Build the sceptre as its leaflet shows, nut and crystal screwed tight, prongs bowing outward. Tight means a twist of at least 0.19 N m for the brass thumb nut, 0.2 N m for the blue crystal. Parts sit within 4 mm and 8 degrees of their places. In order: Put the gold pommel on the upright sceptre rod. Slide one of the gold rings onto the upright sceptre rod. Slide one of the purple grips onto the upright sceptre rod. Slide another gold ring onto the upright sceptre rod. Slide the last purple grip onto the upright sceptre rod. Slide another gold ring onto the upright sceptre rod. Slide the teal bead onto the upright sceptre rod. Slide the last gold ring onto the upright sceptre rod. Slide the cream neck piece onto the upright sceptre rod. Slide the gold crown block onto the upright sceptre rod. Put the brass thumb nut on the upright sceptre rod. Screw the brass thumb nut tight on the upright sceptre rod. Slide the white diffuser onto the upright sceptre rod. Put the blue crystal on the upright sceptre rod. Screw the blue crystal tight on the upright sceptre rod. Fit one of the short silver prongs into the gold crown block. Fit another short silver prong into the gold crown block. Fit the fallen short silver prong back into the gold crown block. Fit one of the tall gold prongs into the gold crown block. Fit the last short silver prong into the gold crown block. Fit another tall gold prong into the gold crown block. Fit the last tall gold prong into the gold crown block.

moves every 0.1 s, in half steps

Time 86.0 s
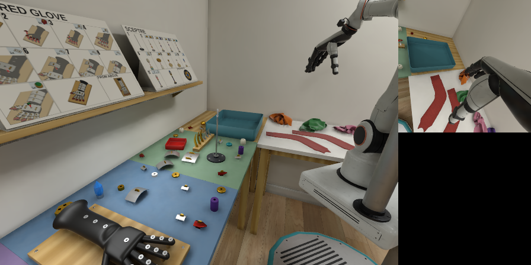C522 R667516515500600501469499595136t521485675i530648677m506649678r482650673l460647646e658478389

hold
Ri499500500m500498500
Ri497500500m500473498r500485502l500497502
Ri494500500m501437479r501441491l502469509
Ri493500499m502423446r502416458l509424494
Rm503444439r503429424l511414454
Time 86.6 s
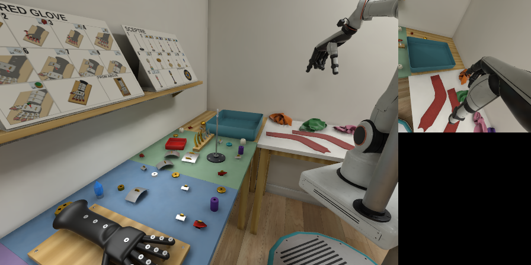C522 R667516515500600500469499595104t521484675i523646677m507573640r484573647l466589650e658478389

Rm502477456r501467434l506445432
Rm501495483r501494465l502484452
R500500500m500498491l499502479
Rm500500494r501500497l501502495
Rr501501498l501501496 B503503500
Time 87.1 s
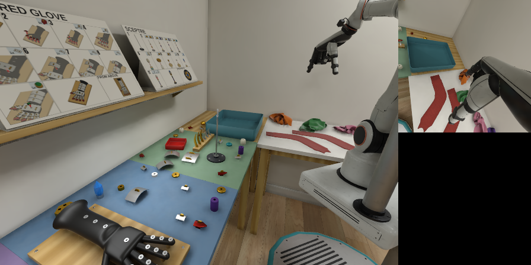C522 R667516515500600501469499595097t521484675i522643678m509562607r486557595l469555587e658478389

Rl501500497 B512512500
B523523500
B533532500
B538537500
B540539499
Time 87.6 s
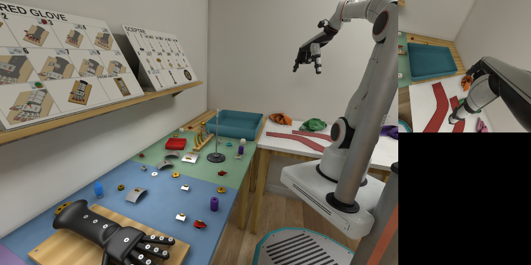C522 R648516525500600501469499595097t521484675i522643678m509562606r486557593l470555584e641478397

B536535499
B530529500
B520520500
B509509500
hold
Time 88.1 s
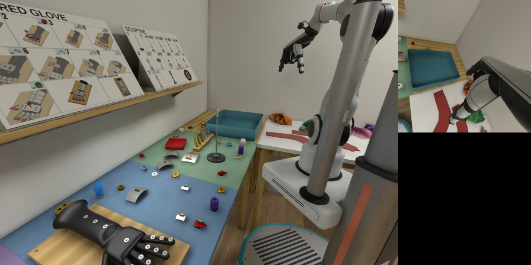C522 R633516533500600500469500595097t521484675i522643678m509562606r486557593l470555584e624478406

hold
hold
hold
hold
hold
R477512512498500501500t500505501i500497500
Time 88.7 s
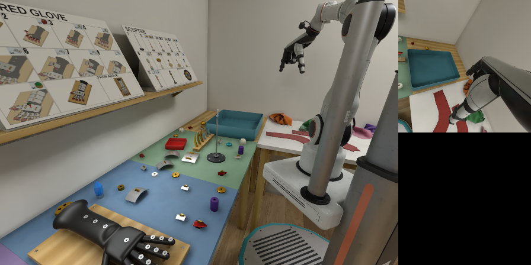C522 R634516533500600500469499595097t521484675i522643678m509562606r486557593l470555584e624478406

R451524529t500510501i500491500
R432536543498500504500t500514501i500492499
R420542550496502505500t500513500i500494498
R415546550496502505500t500512500i500493499
R414544549499502506500t500513500i500488500
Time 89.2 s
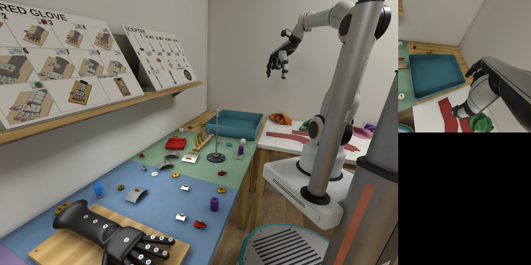C522 R616526543497600496470503595073t522502676i522631678m509562606r486557593l470555584e627477414

R414544549500500507500t500513500i500486500
R415544550500500507500t500512500i500487500
R415544550499502506500t500511500i500487500
R414544552500502507500t500510500i500488500
R415544550500502507500t500510500i500495500
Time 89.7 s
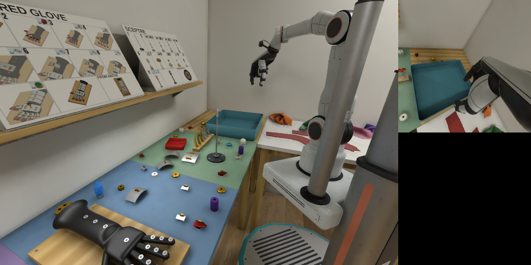C522 R592538557493599493471504595043t522521677i522609678m509562606r486557593l470555584e626477429

R415544550500502507500t500502500i500496500
R414544549500500507500t500504499i500493499m500500498r500500499
R416544548500500507500t499500500i499499500m500500499r500500501
R415546550500502507500t500503500i500498500r499500500
R417546549500502507500t501512499i501490499m500500497r500500497l500501497
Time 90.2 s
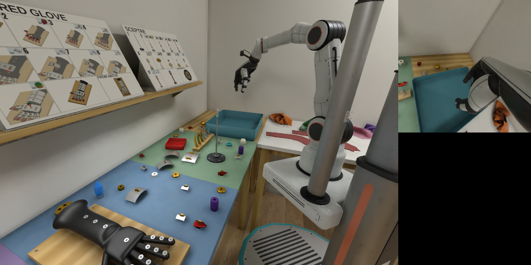C522 R569550571488599491471506596036t521526676i522604678m509562605r486557594l470555584e619482448

R417546549499500508500t500503500i500498500m500500501r499500500l501500500
R417546549499500508500t500499500i499503500r500500501
R417550549500502507500i499507501
R420550550500502507500l500500501
R421552548502500509500
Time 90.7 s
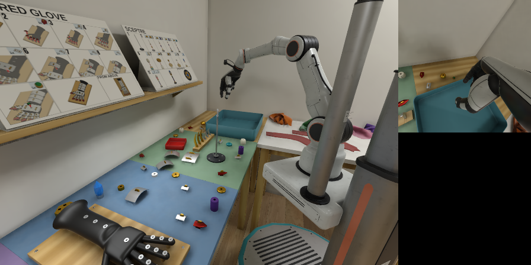C522 R546563584483598487471508595034t521528676i522605678m509562605r486557594l470555584e609493466

R421556548502500509500
R425560546502500509500
R429562545502498509500
R435570543501498512500
R443578540502498513500
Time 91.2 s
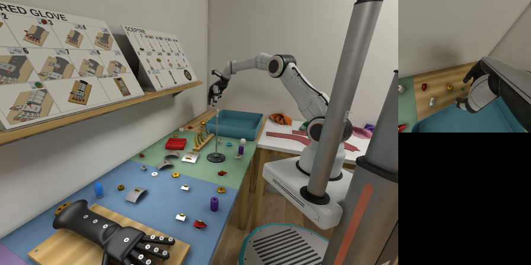C522 R525581597477596485469507595034t522528676i522605678m509562605r486557594l470555585e598512483

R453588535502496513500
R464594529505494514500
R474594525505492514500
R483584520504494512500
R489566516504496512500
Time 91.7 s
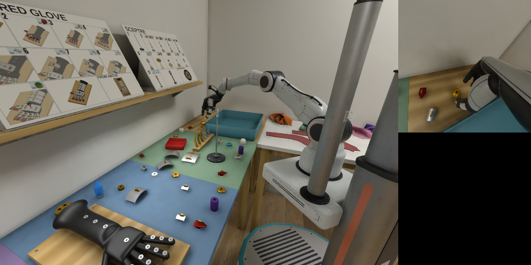C522 R515605604470594484462503592034t522528676i522605678m509562605r486557594l470555585e594529492

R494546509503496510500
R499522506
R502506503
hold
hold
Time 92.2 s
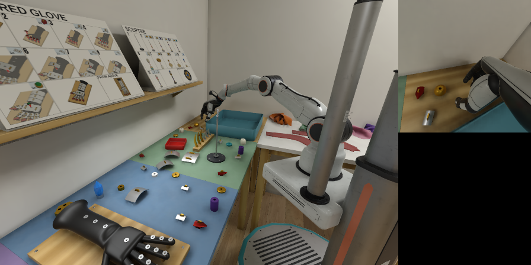C522 R513612606466593485460500592034t522528676i522605678m509562605r486557594l470555585e594534494

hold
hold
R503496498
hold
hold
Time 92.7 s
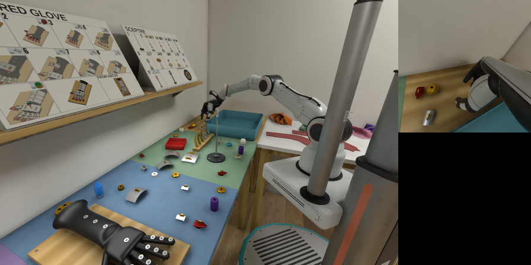C522 R514611606466593485460500592034t522528676i522605678m509562605r486557594l470555585e594533494

hold
R507474510502504499500
R517446522500508497500
R537424527
R557426523
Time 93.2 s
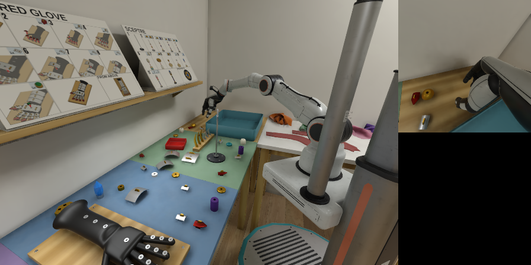C522 R517602610466593486464500593034t522528676i522605678m509562605r486557594l470555585e595533495

R569432519501498502500
R570444510500496503500
R558460504498494501500
R540474500
R522488499
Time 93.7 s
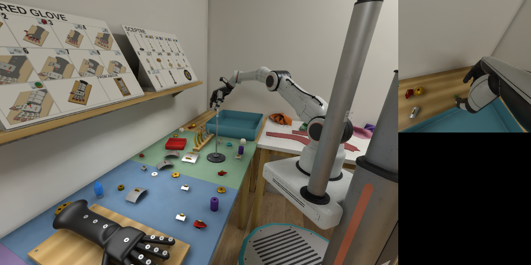C522 R533589613466593486461500592034t522528676i522605678m509562605r486557594l470555585e603528495

hold
hold
hold
R482508486
R462520476
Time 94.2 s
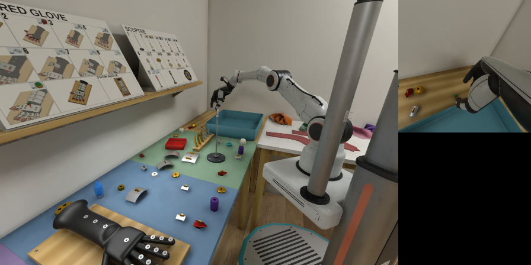C522 R532589612466593485461500592034t522528676i522605678m509562605r486557594l470555585e603527495

R442530466500498500500
R433536460
R428542457
R431544457
R432544456
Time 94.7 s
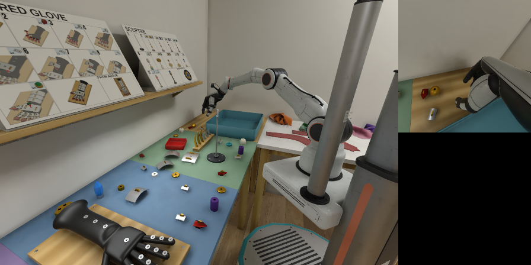C522 R514600602466593485460501592034t522528676i522605678m509562605r486557594l470555585e595525491

R432542456501500502500
R439536461
R449528465
R460522473
R473514480
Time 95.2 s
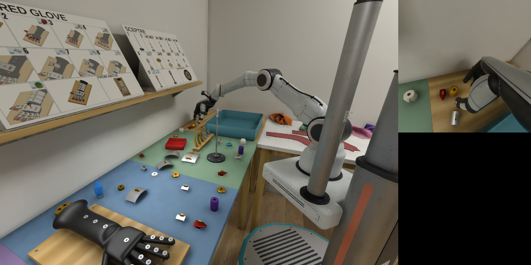C522 R498610593466593485460500592034t522528676i522605678m509562605r486557594l470555585e588526487

R488506491
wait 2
R503498498
hold
R500498497
R492504496
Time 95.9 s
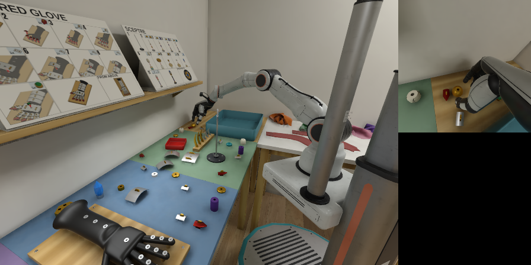C522 R496611591466593485460500592034t522528676i522605678m509562605r486557594l470555585e587526487

R485514494
R485522494
R490524497
R496522498
R500518497
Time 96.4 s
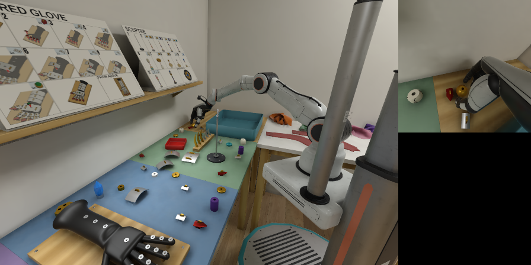C522 R493617591466593485460500592034t522528676i522605678m509562605r486557594l470555585e585530488

hold
R502502499
hold
hold
Rt499503501i499498500
Rt500505500i500495500
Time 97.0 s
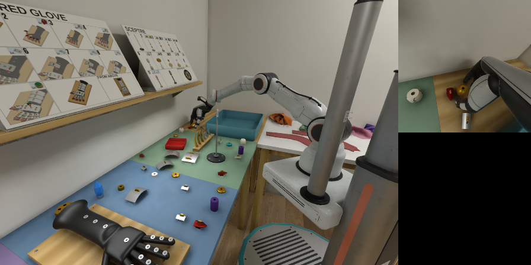C522 R493618590465593485460500592033t521528677i521604678m509562605r486557594l470555585e584530488

Rt500505500
Rt500506500i500495500
Ri499495500
Rt499504500i499495500
Rt500505500i500494500
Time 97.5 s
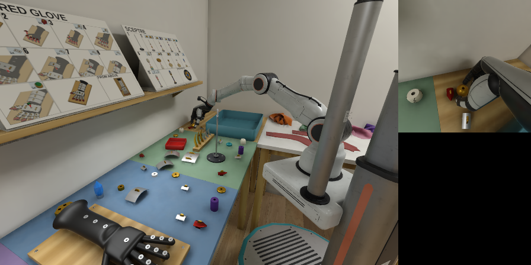C522 R493618590466593485460500592025t522533677i521598678m509562605r486557594l470555585e584530488

Rt499506500i500494500
Rt499506500i500493500
Rt499502499i500498499
Rt500508498i501492498m500500499r500500499l501500499
R503504498t501514496i502486496m500499495r500500496l501500496
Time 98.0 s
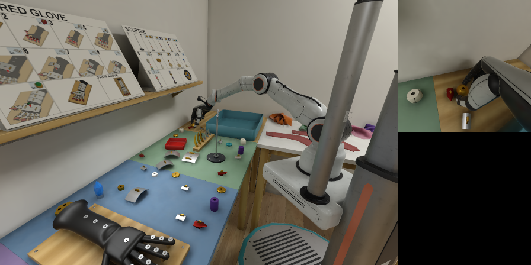C522 R493618590466593485460500592021t522535677i522593678m509562605r486557593l470555584e584530488

Rt501520495i502482495
Rm500500495r500500496l501501496
Rm500500495r500500496l501501496
Rr500500496
Rm500500496r500501496l500501497
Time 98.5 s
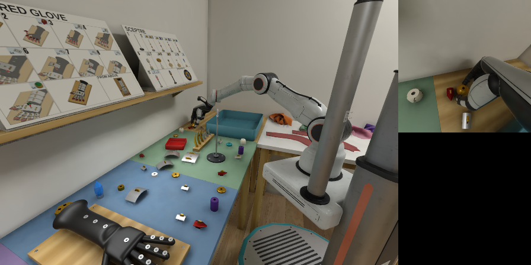C522 R493618590465593485460500592019t522536676i521593678m509562597r486557586l470556578e584530488

Rm500500496r500501496l500501497
R506498498
R517476492502500503500t500518496m500500496r500501496l500501497
R531450482504498509500
R549426469507496512500t501516496i502485496m500501497r499501497l500501498
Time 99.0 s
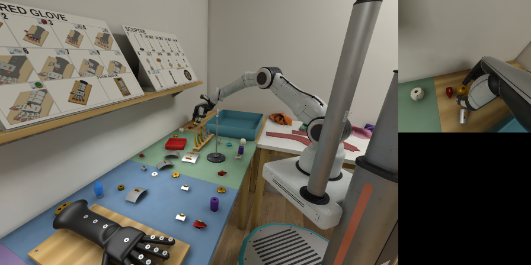C522 R497612588462591487459496591019t521536676i521593678m509562591r486558581l469558574e587523485

R562422456505496514500t502518496i503483496m500502498r499502498l500501498
R560422443500500510500m500502498
R553424433495502504500r500502499
R540426423492504499500i502483495
R534430418490508493500
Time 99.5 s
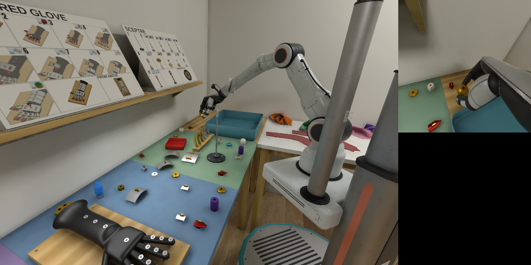C522 R510592571456589488463494593020t521536676i522593678m509564589r486561579l469559572e600498470

R527432413488514491500
R524434412488518491500
R521440417491520492500
R518444420493520490500
R514452422493522490500
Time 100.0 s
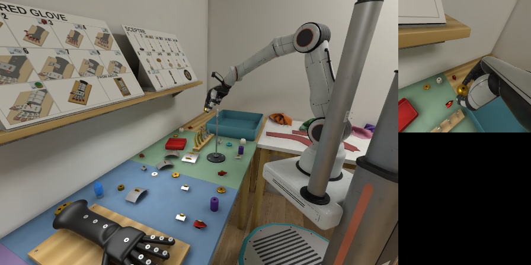C522 R516576549459591491482502598020t522536677i521592678m509564589r486561579l469559572e608483446

R513454423492524493500
R513454420495526494500
R514454418496528495500
R513452413498532494500
R512450406498536494500
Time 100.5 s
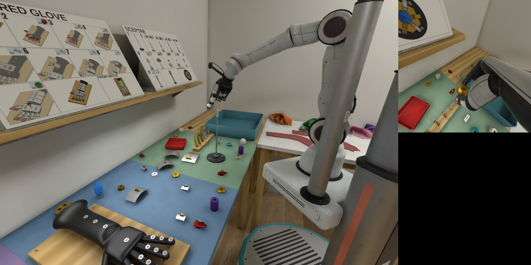C522 R520564526460592500510505599020t522536677i521592678m509564589r486561579l469559572e618478428

R513448400498538494500
R514450398499540496500
R514452395499540496500
R512454396499540496500
R512458396499542496500
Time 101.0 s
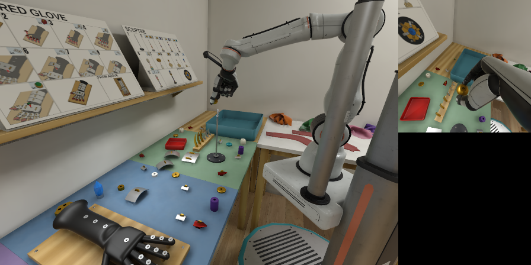C522 R524552499465592515547503588020t522536677i521592678m509564589r486561579l469559572e628477418

R512462396499542496500
R512466392499542496500
R510474393499540496500
R507484395500538497500
R504496402500536497500
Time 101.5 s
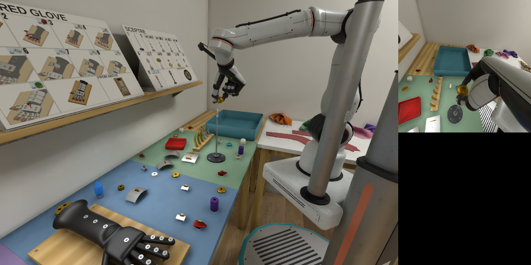C522 R527545473474592528574501567020t522536677i521592678m509564589r486561579l469559572e624477419

R504510425499528498500
R502522456499518498500
R503520480
hold
R502500499t502517496i502486496
